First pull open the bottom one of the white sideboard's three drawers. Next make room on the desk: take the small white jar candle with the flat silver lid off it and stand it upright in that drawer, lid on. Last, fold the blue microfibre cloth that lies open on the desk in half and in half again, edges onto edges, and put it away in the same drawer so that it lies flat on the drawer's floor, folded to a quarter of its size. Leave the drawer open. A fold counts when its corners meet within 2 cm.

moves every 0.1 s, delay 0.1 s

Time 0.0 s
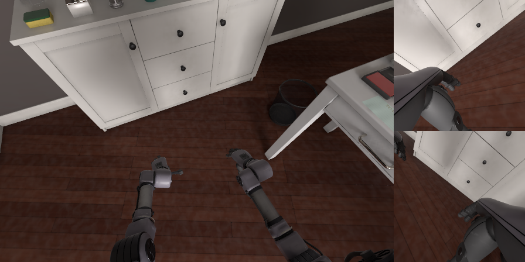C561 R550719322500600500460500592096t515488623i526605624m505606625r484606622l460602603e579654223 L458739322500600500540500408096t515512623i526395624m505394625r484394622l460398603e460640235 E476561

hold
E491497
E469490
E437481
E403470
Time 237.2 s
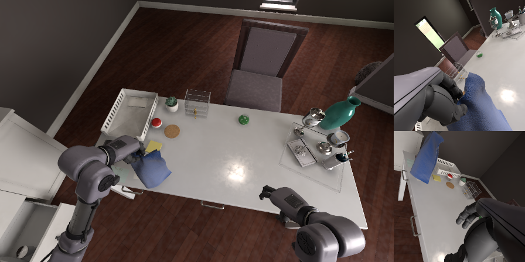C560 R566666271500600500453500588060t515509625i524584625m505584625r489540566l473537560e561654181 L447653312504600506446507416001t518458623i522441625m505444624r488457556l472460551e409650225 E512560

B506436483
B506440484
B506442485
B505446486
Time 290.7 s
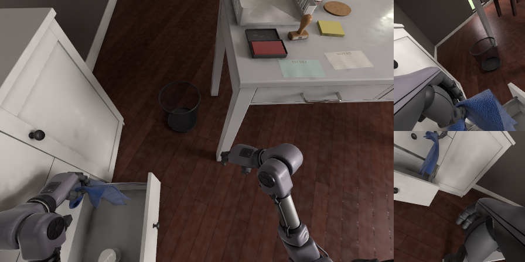C562 R537665300500600500413500550060t515509625i524584625m505584625r489540566l473537560e580654222 L406655279500600507501507400004t512461623i521443625m505442625r488457555l472460551e423647183 E480562

hold
hold
hold
hold
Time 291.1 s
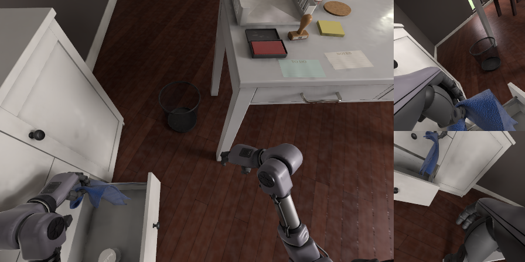C562 R537665300500600500413500550060t515509625i524584625m505584625r489540566l473537560e580654222 L406656279500600507501507400004t512461623i521443625m505442625r488457555l472460551e423647183 E480562

hold
hold
L500504499500497500500
L501508498500493500500
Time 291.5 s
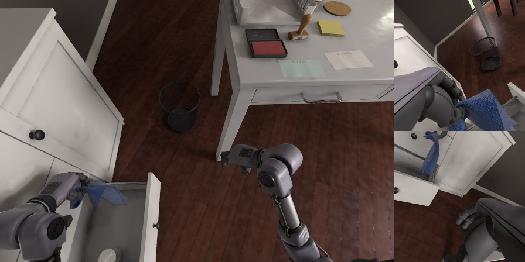C562 R537665300500600500413500550060t515509625i524584625m505584625r489540566l473537560e580654222 L406656279500600507501507400004t512461623i521443625m505442625r488457555l472460551e423647183 E480562

L502516497500488500500
L503522496500485500500
L504526495500483500500
L504526496500482501500
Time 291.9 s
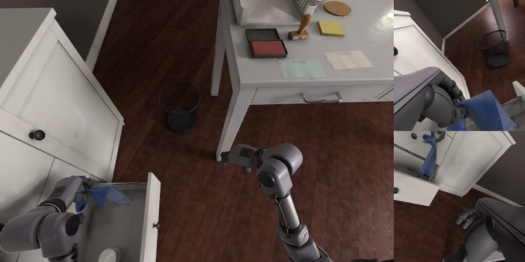C562 R537665300500600500413500550060t515509625i524584625m505584625r489540566l473537560e580654222 L406663278500600507519507402003t512461623i521443625m505442625r488457555l472460551e433651182 E480562

L502527499500483501500
L502527502500485501500
L501528503499487501500
L501528503499488501500
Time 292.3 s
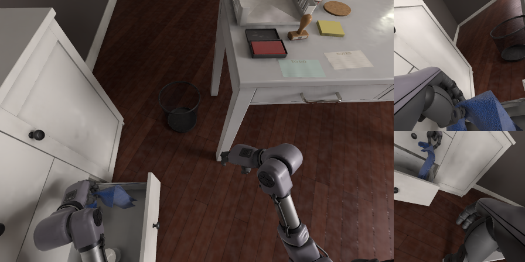C562 R537665300500600500413500550060t515509625i524584625m505584625r489540566l473537560e580654222 L407674277498600507541507409003t511461623i521443624m505442625r488457555l472460551e450655184 E480562

L501527498500491500500
L501525492500493500500
L500523484
L500521480
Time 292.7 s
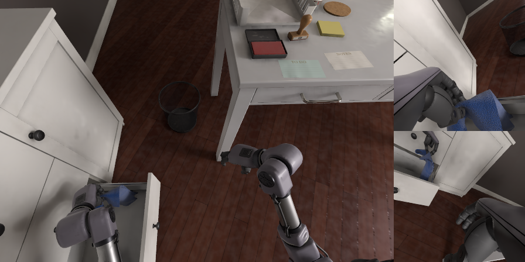C562 R537665300500600500413500550060t515509625i524584625m505584625r489540566l473537560e580654222 L408684276497600506550506414003t511461623i521443624m505442625r488457555l472460551e458655183 E480562

L501520477501501501500
L501520476501503500500
L501520475500506500500
L501520475500507500500
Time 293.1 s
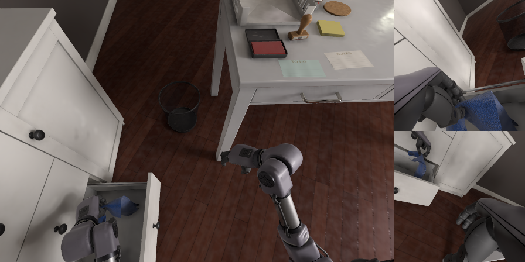C562 R537665300500600500413500550060t515509625i524584625m505584625r489540566l473537560e580654222 L408693266497600506549507413003t511461623i521443624m505442625r488457555l472460551e458654172 E480562

L501519476500508500500
L502520476500510500500
L502519478500511500500
L501518480500511500500
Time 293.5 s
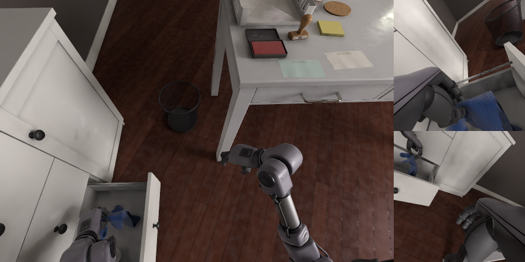C562 R537665300500600500413500550060t515509625i524584625m505584625r489540566l473537560e580653222 L409701256497600506537507407003t512461623i521443624m505442625r488457555l472460551e454650159 E480562

L501514484500509500500
L501509490500506500500
L500504496
L500502499500501499500
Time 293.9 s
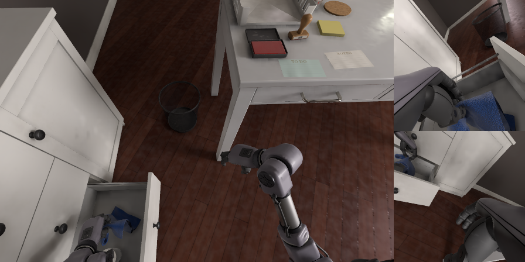C562 R537665300500600500413500550060t515509625i524584625m505584625r489540566l473537560e580653222 L409706251497600507526507404003t513461623i521443624m505442625r488457555l472460551e449647152 E480562

hold
hold
hold
hold
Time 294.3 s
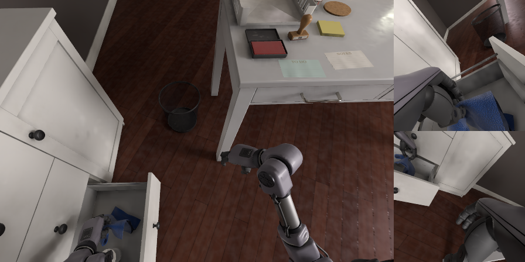C562 R537665300500600500413500550060t515509625i524584625m505584625r489540566l473537560e580654222 L409707250498600507526507404003t513461623i521443624m505442625r488457555l472460551e448646151 E480562

hold
hold
hold
hold
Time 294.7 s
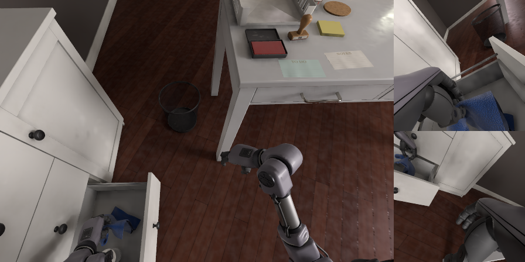C562 R537665300500600500413500550060t515509625i524584625m505584625r489540566l473537560e580654222 L409707250498600507526507404003t513461623i521443624m505442625r488457555l472460551e448646151 E480562

hold
L500498503500498500500
L500495506500497500500
L500491511500495500500
L500489515500493500500
L500487517500491501500
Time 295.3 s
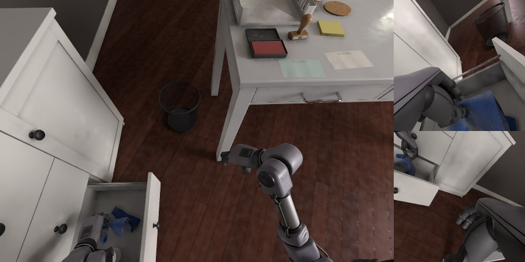C562 R537665300500600500413500550060t515509625i524584625m505584625r489540566l473537560e580654222 L409705253498600507530507405003t512461623i521443624m505442625r488457555l472460551e450648153 E480562

L500486518500490500500
L500486519500490500500
L500488520500491500500
L500491521500491500500
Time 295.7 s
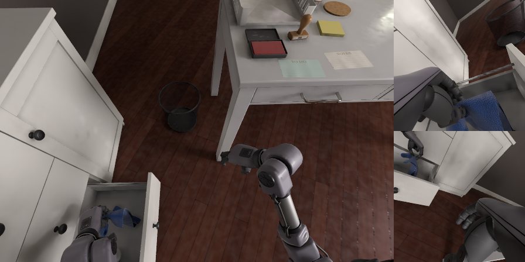C562 R537665300500600500413500550060t515509625i524584625m505584625r489540566l473537560e580654222 L409699260497600506542507410003t512461623i521443624m505442625r488457555l472460551e456651162 E480562

L500492522500491500500
L501493522500492501500
L501494523500492501500
L500494522500492500500
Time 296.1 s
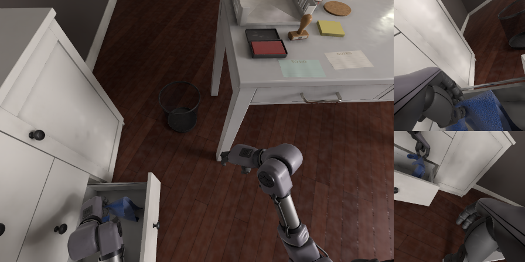C562 R537665300500600500413500550060t515509625i524584625m505584625r489540566l473537560e580654222 L409696269497600506553507416003t512461623i521443624m505442625r488457555l472460551e462654174 E480562

L500494520500493500500
L500495515500494500500
L500497509500496500500
L500499504
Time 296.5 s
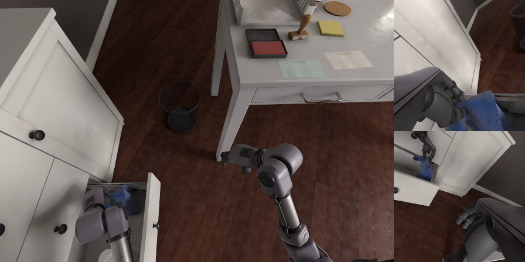C562 R537665300500600500413500550060t515509625i524584625m505584625r489540566l473537560e580654222 L409694276496600506561507421003t511461623i521444624m505442625r488457555l472460551e465655184 E480562

hold
L500500500
hold
hold
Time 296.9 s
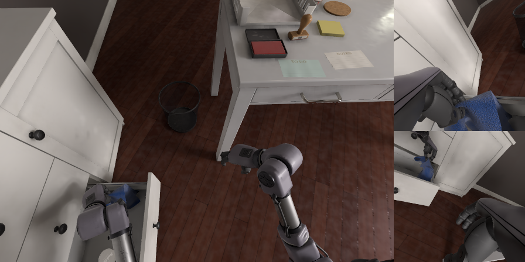C562 R537665300500600500413500550060t515509625i524584625m505584625r489540566l473537560e580654222 L409693278496600506563507422003t511461623i521444624m505442625r488457555l472460551e466655186 E480562

hold
hold
hold
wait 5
L500501497
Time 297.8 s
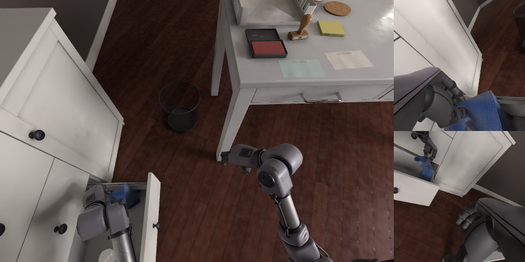C562 R537665300500600500413500550060t515509625i524584625m505584625r489540566l473537560e580654222 L409693278496600506563507422003t511461623i521444624m505442625r488457555l472460551e466655186 E480562

L500502493
L500503488
L500505484
L500506481
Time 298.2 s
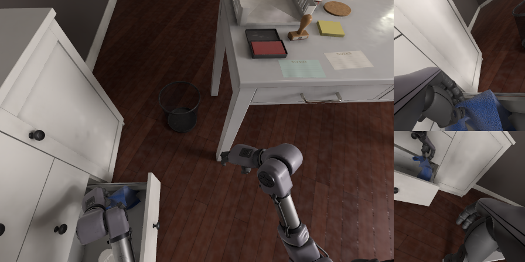C562 R537665300500600500413500550060t515509625i524584625m505584625r489540566l473537560e580654222 L409694275496600506563507422003t511461623i521444624m505442625r488457555l472460551e466655183 E480562

L501506480
L501507481
L501509482
L500511483
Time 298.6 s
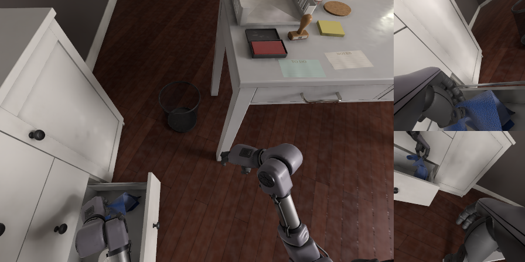C562 R537665300500600500413500550060t515509625i524584625m505584625r489540566l473537560e580653222 L409697267496600506563507422003t511461623i521444624m505442625r488457555l472460551e466654175 E480562

L500513483
L500514485499500500500
L500516486
L500516489499500499500
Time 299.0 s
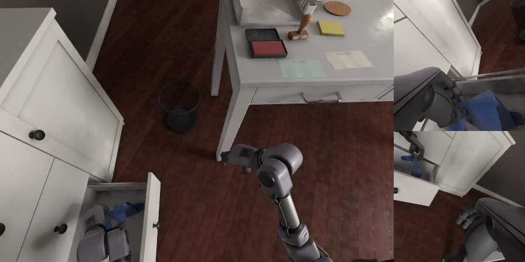C562 R537665300500600500413500550060t515509625i524584625m505584625r489540566l473537560e580653222 L409703260496600505562506422003t511461623i521444624m505442625r488457555l472460551e465653168 E480562

L500516491498501498500
L500511495
L500508496
L500504498
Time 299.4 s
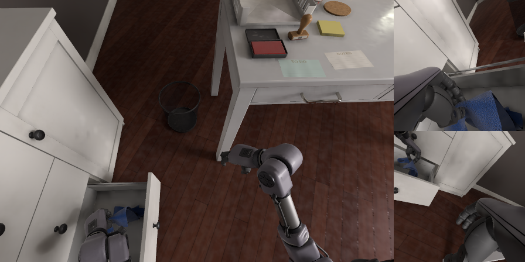C562 R537665300500600500413500550060t515509625i524584625m505584625r489540566l473537560e580654222 L409708257498600503562504421003t511461623i521444624m505442625r488457555l472460551e463652165 E480562

hold
hold
hold
hold
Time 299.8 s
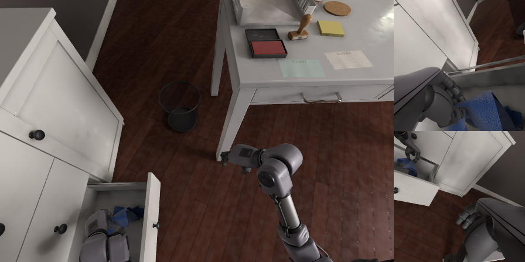C562 R537665300500600500413500550060t515509625i524584625m505584625r489540566l473537560e580654222 L409709256498600503562504421003t511461623i521444624m505442625r488457555l472460551e463652164 E480562

hold
hold
hold
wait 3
L500496502
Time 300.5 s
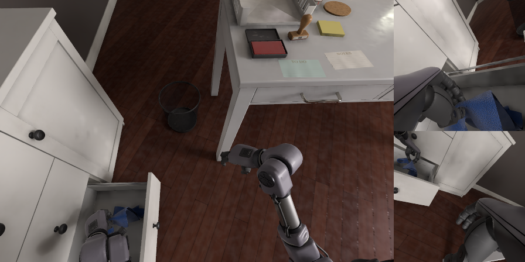C562 R537665300500600500413500550060t515509625i524584625m505584625r489540566l473537560e580654222 L409709256498600503562504421003t511461623i521444624m505442625r488457555l472460551e463652164 E480562

L500492504500501500500
L499485508
L498480511501501501500
L498476513501501501500
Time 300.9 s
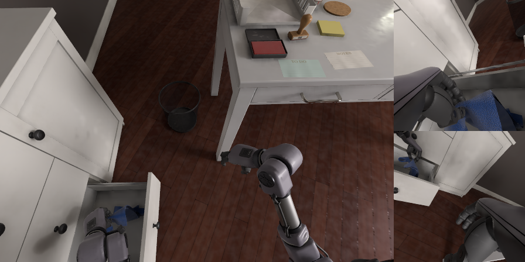C562 R537665300500600500413500550060t515509625i524584625m505584625r489540566l473537560e580654222 L409705258498600503561504421003t511461623i521444624m505442625r488457555l472460551e463652165 E480562

L498475513501502501500
L498476514501502501500
L498477515
L498478516500501500500
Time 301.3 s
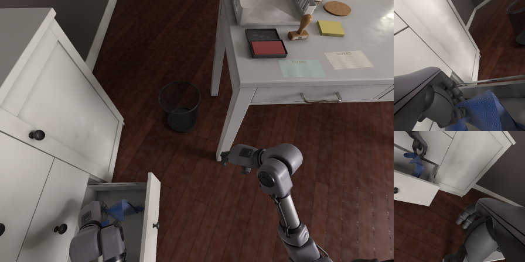C562 R537665300500600500413500550060t515509625i524584625m505584625r489540566l473537560e580654222 L408695264496600505559507419003t511461623i521444624m505442625r488457555l472460551e463653170 E480562

L497478517500502500500
L497479517
L497479517500501500500
L498481516500501500500
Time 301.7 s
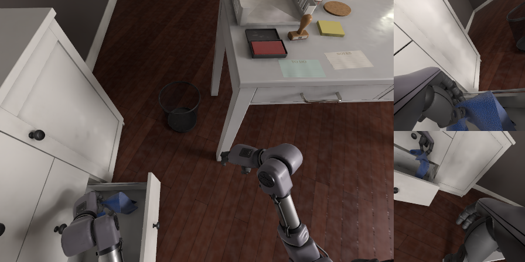C562 R537665300500600500413500550060t515509625i524584625m505584625r489540566l473537560e580654222 L407686271496600505557507418003t511461623i521444624m505442625r488457555l472460551e461655177 E480562

L498482516500501500500
L498485516500501500500t505483494
L498488516500501500500
L498492514500501500500
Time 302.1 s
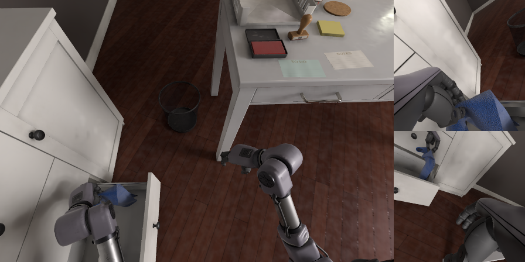C562 R537665300500600500413500550060t515509625i524584625m505584625r489540566l473537560e580654222 L407679278496600506556507417003t511461623i521444624m505442625r488457555l472460551e460655186 E480562

L499494512500501500500m500509496
L499496510
L499497506500501500500
L500499503
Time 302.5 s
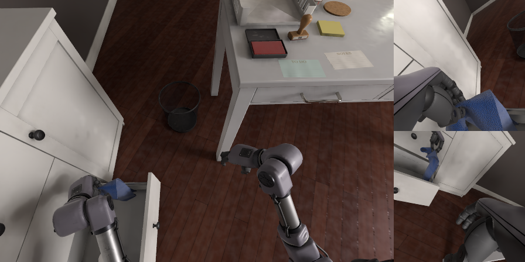C562 R537665300500600500413500550060t515509625i524584625m505584625r489540566l473537560e580654222 L406677282496600506555507417003t512461623i521443624m505442625r488457555l472460551e459655192 E480562

hold
hold
hold
hold
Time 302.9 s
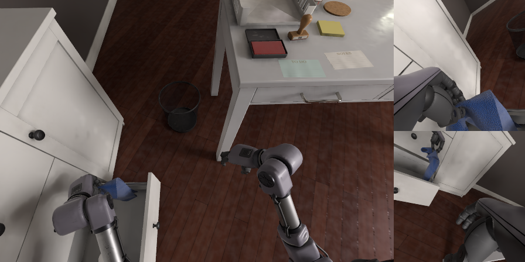C562 R537665300500600500413500550060t515509625i524584625m505584625r489540566l473537560e580654222 L406677283496600506554507416003t512461623i521443624m505442625r488457555l472460551e459655193 E480562

hold
hold
hold
hold
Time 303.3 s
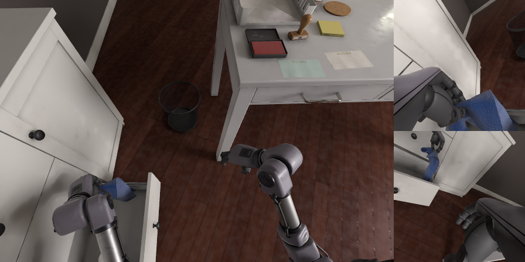C562 R537665300500600500413500550060t515509625i524584625m505584625r489540566l473537560e580654222 L406677283496600506554507416003t512461623i521443624m505442625r488457555l472460551e459655193 E480562

hold
hold
hold
hold
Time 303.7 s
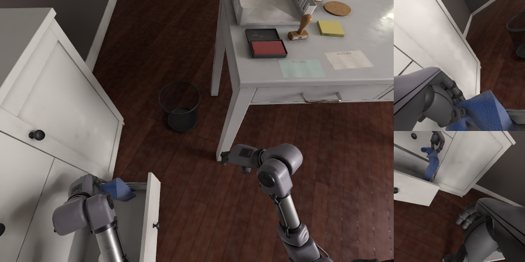C562 R537665300500600500413500550060t515509625i524584625m505584625r489540566l473537560e580654222 L406677283496600506554507416003t512461623i521443624m505442625r488457555l472460551e459655193 E480562

hold
hold
hold
hold
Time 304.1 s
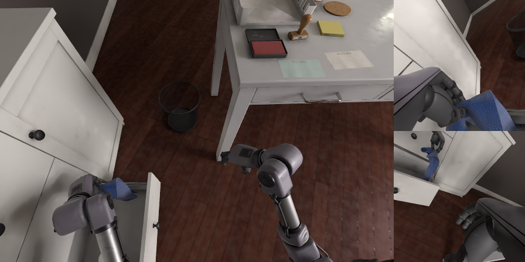C562 R537665300500600500413500550060t515509625i524584625m505584625r489540566l473537560e580654222 L406677283496600506554507416003t512461623i521443624m505442625r488457555l472460551e459655193 E480562

hold
L499504499
L500509497
L500516493500501500500
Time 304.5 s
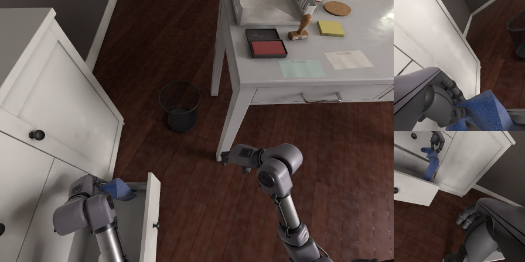C562 R537665300500600500413500550060t515509625i524584625m505584625r489540566l473537560e580654222 L406677283496600506554507416003t512461623i521443624m505442625r488457555l472460551e459655193 E480562

L500520489
L500523484501501500500
L501523480
L501522477500501500500
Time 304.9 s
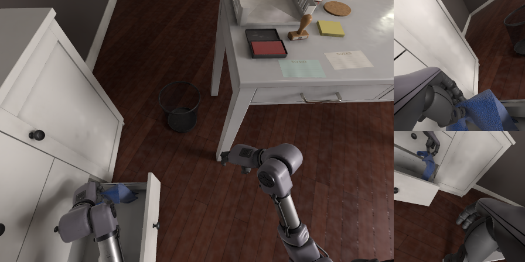C562 R537665300500600500413500550060t515509625i524584625m505584625r489540566l473537560e580654222 L406685279496600506553507416003t512461623i521443624m505442625r488457555l472460551e458655186 E480562

L501520476
L501520477
L501520477500501500500
L501520477500502500500
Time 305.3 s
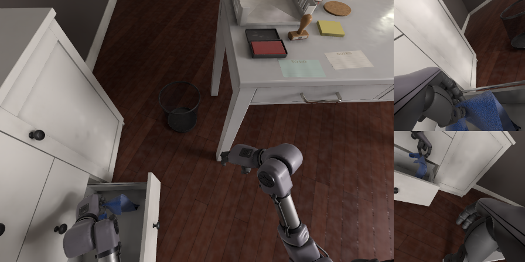C562 R537665300500600500413500550060t515509625i524584625m505584625r489540566l473537560e580653222 L406694269496600506553507415003t512461623i521443624m505442625r488457555l472460551e458654174 E480562

L501521478500502500500
L501522479500502500500
L501521481500502500500
L501516486
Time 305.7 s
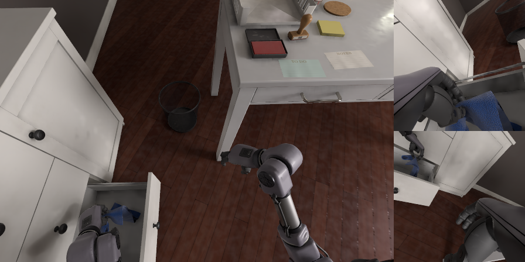C562 R537665300500600500413500550060t515509625i524584625m505584625r489540566l473537560e580653222 L407702260497600506550507414003t512461623i521443624m505442625r488457555l472460551e457652164 E480562

L500510491500501500500
L500505496
hold
hold
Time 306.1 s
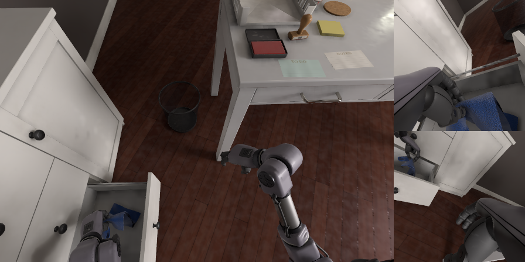C562 R537665300500600500413500550060t515509625i524584625m505584625r489540566l473537560e580654222 L407707256497600506549507413003t512461623i521443624m505442625r488457555l472460551e456650160 E480562

hold
hold
hold
hold
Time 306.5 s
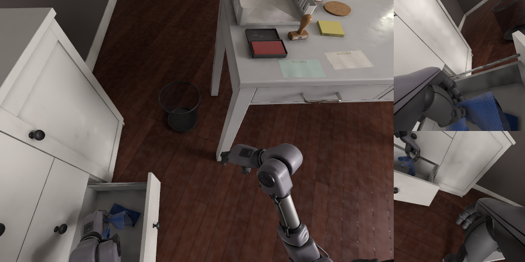C562 R537665300500600500413500550060t515509625i524584625m505584625r489540566l473537560e580654222 L407707256497600506549507413003t512461623i521443624m505442625r488457555l472460551e456650160 E480562

hold
hold
hold
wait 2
L501501500500499500500
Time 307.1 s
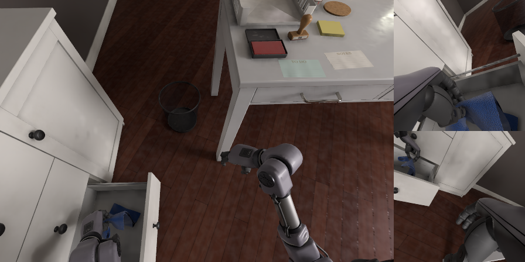C562 R537665300500600500413500550060t515509625i524584625m505584625r489540566l473537560e580654222 L407707256497600506549507413003t512461623i521443624m505442625r488457555l472460551e456651160 E480562

L501502500500496500500
L502503500500493500500
L504504501500491500500
L505504501499489499500
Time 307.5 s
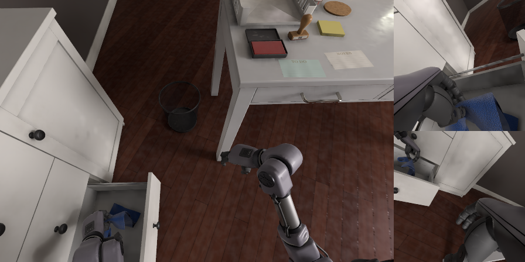C562 R537665300500600500413500550060t515509625i524584625m505584625r489540566l473537560e580654222 L407708256496600506553507415003t512461623i521443624m505442625r488457555l472460551e459651161 E480562

L505505501499488499500
L504506501499488500500
L504508500499488500500i499509498
L505509500499489499500
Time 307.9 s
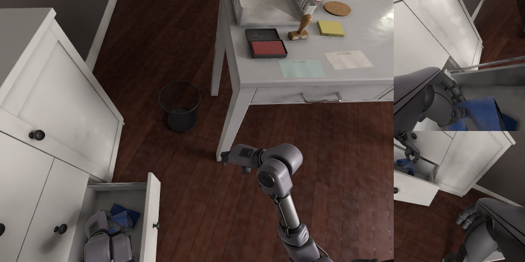C562 R537665300500600500413500550060t515509625i524584625m505584625r489540566l473537560e580654222 L409711256497600504568505427003t511461623i521444624m505442625r488457555l472460551e465652165 E480562

L505510500499490499500i499509497
L504508500500492500500t506482493m500510495
L503505500500495500500m500510496
hold
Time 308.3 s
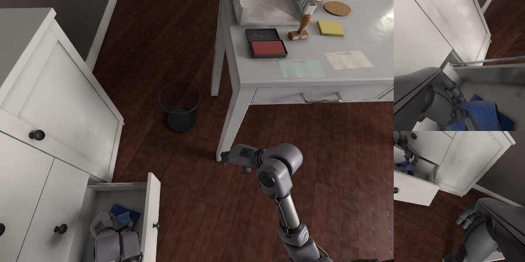C562 R537665300500600500413500550060t515509625i524584625m505584625r489540566l473537560e580654222 L411714256497600503576504435002t510461623i521445625m505443625r488457555l472460551e469652168 E480562

hold
L499500500
hold
hold
L499501498499502500500
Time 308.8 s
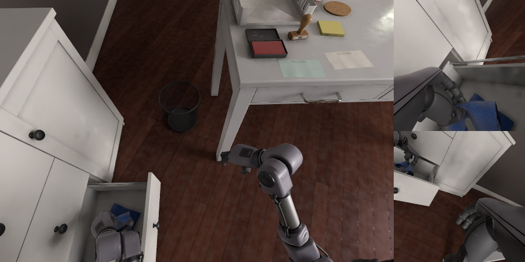C562 R537665300500600500413500550060t515509625i524584625m505584625r489540566l473537560e580654222 L411715256497600502577504437002t510461623i521445625m505443625r488457555l472460551e470652169 E480562

L498502496498505500500
L495504493497510500500
L494506491496515500500t506481493
L493507490495517500500
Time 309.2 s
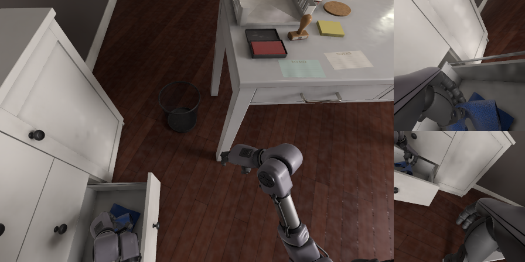C562 R537665300500600500413500550060t515509625i524584625m505584625r489540566l473537560e580654222 L411716254497600500573502431002t511461623i521445625m505443625r488457555l472460551e467652167 E480562

L493507489495518499500t506481493
L493507489495519499500i499509497
L493507489495519500500
L492507489495519500500
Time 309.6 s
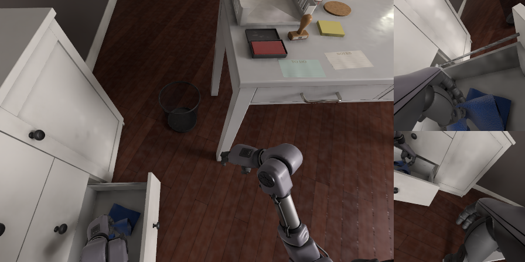C562 R537665300500600500413500550060t515509625i524584625m505584625r489540566l473537560e580653222 L408719250497600494553496415002t512462624i521445625m505443625r488457555l472460551e459651162 E480562

L492508489494518500500
L492509490493518500500
L493510491493518500500m500509495
L493511492492517501500
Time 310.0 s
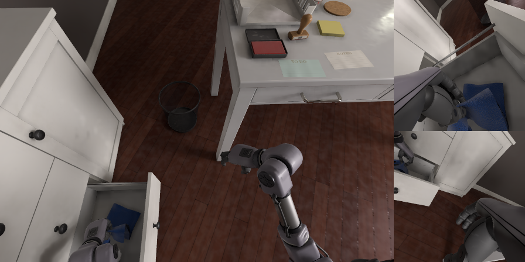C562 R537665300500600500413500550060t515509625i524584625m505584625r489540566l473537560e580653222 L405722245494599487528489405002t513462624i521444625m505444625r488457555l472460551e450650160 E480562

L494512492490516501500
L494513493490516501500m500509496
L494514493490516501500
L494513493490516502500
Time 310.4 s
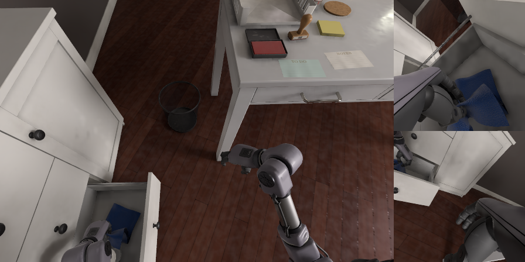C562 R537665300500600500413500550060t515509625i524584625m505584625r489540566l473537560e580654222 L402727241488596476505477403002t514462624i521444625m505444625r488457555l472460551e445650162 E480562

L494512493491515502500i499510496
L495509495493511501500
L497506496495508500500
Lt503480492
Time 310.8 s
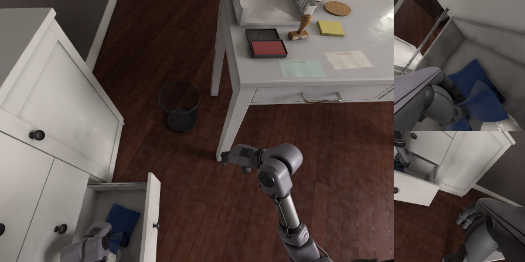C562 R537665300500600500413500550060t515509625i524584625m505584625r489540566l473537560e580654222 L399732238480593468486465407002t514462624i521444625m505445625r488457555l472460551e442651167 E480562

hold
L500500500
hold
hold
